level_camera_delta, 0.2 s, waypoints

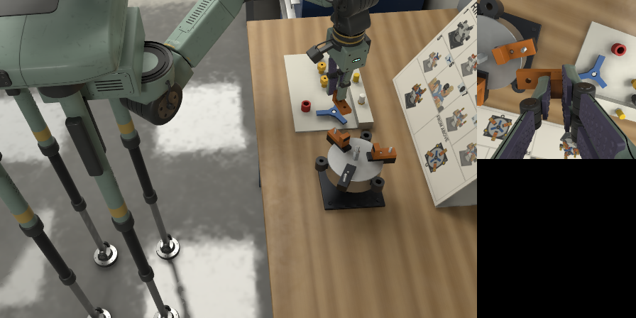R 193 806 813, 0 100 0, -35 0 94, 11. Base. Camera 1009, -3 79 61, 100 4 0

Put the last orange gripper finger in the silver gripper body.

R505496444500536500489
